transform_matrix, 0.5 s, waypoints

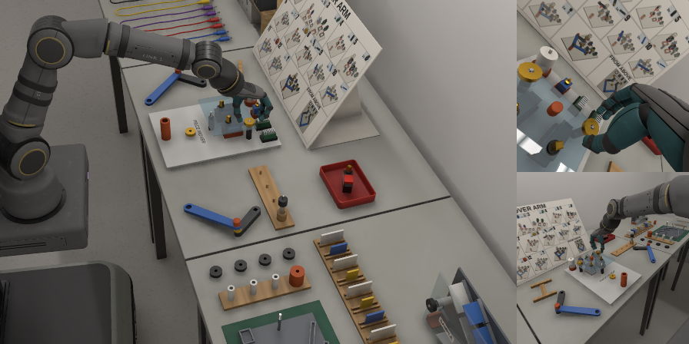R 575 65 76, 0 -1 -100, 99 15 0, 36, tips 13 15 105, 18 63 105, 4 64 106. Camera 353 -1159 1134, 14 69 -71, 99 -16 4
matrix: -0.145 0.989 -0.003 0.575 0.989 0.145 -0.007 0.065 -0.007 -0.004 -1.000 0.076; gripper: 0.036; thumb: 0.013 0.015 0.105; index: 0.018 0.063 0.105; middle: 0.004 0.064 0.106

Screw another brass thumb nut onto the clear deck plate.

matrix: -0.875 0.485 0.008 0.575 0.485 0.875 -0.003 0.065 -0.009 0.001 -1.000 0.077
